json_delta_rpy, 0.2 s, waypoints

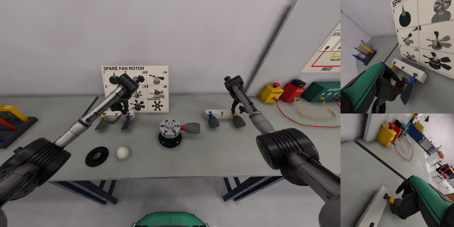R 621 -403 76, 0 0 -100, 2 -100 0, 19, tips 15 23 124, 15 71 126, 6 43 74, -10 41 65, -21 39 59. L 571 253 123, 0 1 -100, -43 -90 -1, 2, tips 16 -36 124, 16 -60 125, 7 -45 63, -10 -43 56, -22 -42 51. Base. Head 0 39. Camera 118 0 535, 73 0 -69, 0 -100 0

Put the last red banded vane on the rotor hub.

{"right": {"position": {"x": -0.1, "y": 0.1, "z": 0.2}, "grip": 0.19, "thumb": {"thumb_x": 0.7, "thumb_y": -0.5, "thumb_z": 0.0}, "index": {"index_x": -0.7, "index_y": -0.4, "index_z": -0.8}, "middle": {"middle_x": -0.1, "middle_y": -0.4, "middle_z": 0.6}, "ring": {"ring_x": 0.0, "ring_y": 0.0, "ring_z": 0.2}, "little": {"little_x": 0.2, "little_y": -0.1, "little_z": 0.2}}, "left": {"position": {"x": -11.1, "y": -26.7, "z": 9.9}, "rotation": {"roll": 0.1, "pitch": 0.2, "yaw": -9.3}, "grip": 0.00, "thumb": {"thumb_x": 5.0, "thumb_y": -31.9, "thumb_z": -16.0}, "index": {"index_x": 5.3, "index_y": 32.2, "index_z": -17.1}, "middle": {"middle_x": 0.0, "middle_y": 0.0, "middle_z": -0.1}, "ring": {"ring_x": -0.4, "ring_y": 0.5, "ring_z": -0.2}, "little": {"little_x": 0.4, "little_y": 0.0, "little_z": -0.1}}, "base": {"forward": 0.0, "left": 0.1, "turn_left": 0.0}}
